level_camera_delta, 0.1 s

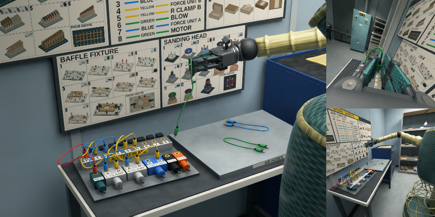R 107 560 1644, -90 10 -43, -44 -2 90, 12. Base. Camera 931, -1 41 91, 100 2 0

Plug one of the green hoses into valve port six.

R490504493497502499488 B500500500
